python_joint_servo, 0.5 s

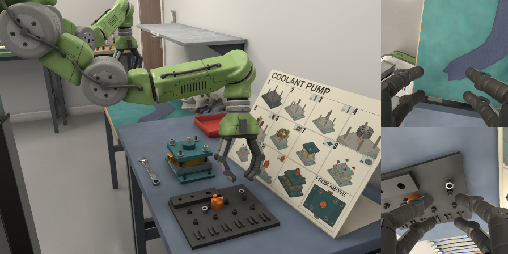R joints -5 24 13 60 116 125 141, 581 -235 75, -2 -35 -94, 100 -4 -1, 27, tips 18 -21 146, 18 22 147, -18 21 147, -18 -21 147. L joints 60 -11 64 60 119 149 -98, 296 561 172, 0 0 -100, 92 39 0, 55, tips 19 35 146, 18 -36 146, -18 -35 147, -18 35 146. Torso joints 847. Base. Camera 369 -899 481, 13 92 -38, 99 -14 -1
right.servo_j([-0.095, 0.421, 0.229, 1.051, 2.024, 2.176, 2.456])
right.gripper.move(0.027)
right.move_thumb(0.018, -0.021, 0.146)
right.move_index(0.018, 0.022, 0.147)
right.move_middle(-0.018, 0.021, 0.147)
right.move_ring(-0.018, -0.021, 0.147)
left.servo_j([1.039, -0.186, 1.120, 1.043, 2.078, 2.602, -1.706])
left.gripper.move(0.055)
left.move_thumb(0.019, 0.035, 0.146)
left.move_index(0.018, -0.036, 0.146)
left.move_middle(-0.018, -0.035, 0.147)
left.move_ring(-0.018, 0.035, 0.146)
torso.move(0.847)
base.move(0.000, 0.000, 0.000)

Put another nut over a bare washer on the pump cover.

right.servo_j([-0.072, 0.509, 0.129, 0.962, 2.114, 2.045, 2.648])
right.move_ring(-0.018, -0.020, 0.146)
left.servo_j([1.039, -0.187, 1.121, 1.042, 2.077, 2.602, -1.707])
